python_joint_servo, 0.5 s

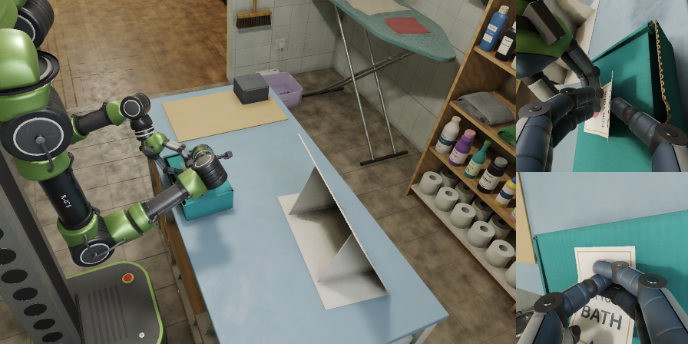R joints -8 -2 113 65 -84 105, 471 -5 89, 17 47 -87, 1 -88 -48, 0, tips 0 2 141, 12 0 144, -12 -4 142. L joints -17 -20 133 26 -97 -5, 406 8 117, 63 -63 -45, -59 -1 -81, 16, tips 0 17 146, 12 -15 147, -12 -16 146. Torso joints 619. Base. Camera 189 -946 1025, 32 65 -69, 92 -40 6
right.servo_j([-0.137, -0.044, 1.973, 1.132, -1.461, 1.835])
right.gripper.move(0.000)
right.move_thumb(0.000, 0.002, 0.141)
right.move_index(0.012, 0.000, 0.144)
right.move_middle(-0.012, -0.004, 0.142)
left.servo_j([-0.301, -0.349, 2.323, 0.459, -1.685, -0.082])
left.gripper.move(0.016)
left.move_thumb(0.000, 0.017, 0.146)
left.move_index(0.012, -0.015, 0.147)
left.move_middle(-0.012, -0.016, 0.146)
torso.move(0.619)
base.move(0.000, 0.000, 0.000)

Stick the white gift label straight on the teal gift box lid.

right.servo_j([-0.138, -0.048, 1.948, 1.134, -1.449, 1.809])
right.move_thumb(0.000, 0.023, 0.127)
right.move_index(0.012, -0.018, 0.133)
right.move_middle(-0.012, -0.018, 0.134)
left.servo_j([-0.301, -0.346, 2.320, 0.461, -1.685, -0.082])
left.gripper.move(0.015)
